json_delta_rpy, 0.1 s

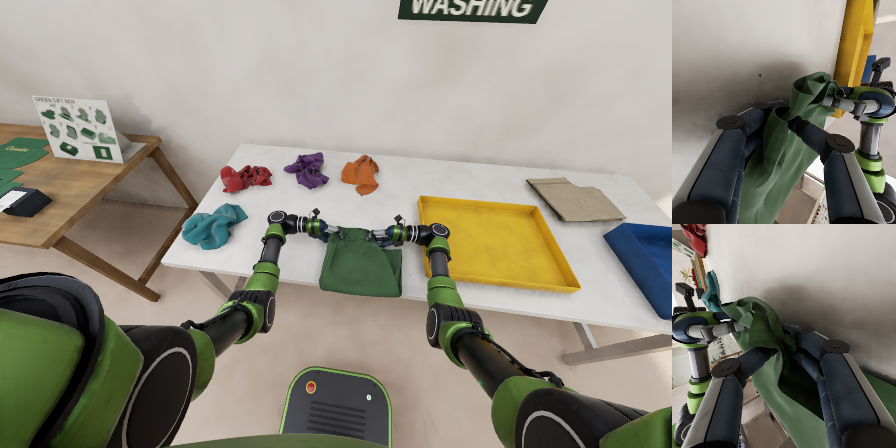R 624 -52 43, 7 79 -60, 10 -61 -79, 0, tips 0 -9 145, 12 5 147, -12 5 148. L 619 69 44, 13 -79 -61, -5 -62 79, 0, tips 0 7 144, 12 -6 146, -12 -9 147. Base. Head 8 52. Camera 109 10 789, 61 9 -79, 14 -99 0

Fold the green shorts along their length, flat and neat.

{"right": {"position": {"x": 0.4, "y": -0.2, "z": -0.5}, "rotation": {"roll": -0.1, "pitch": 0.1, "yaw": 0.0}}, "left": {"position": {"x": 0.3, "y": -0.2, "z": -0.9}, "rotation": {"roll": 0.2, "pitch": 0.2, "yaw": 0.0}}}
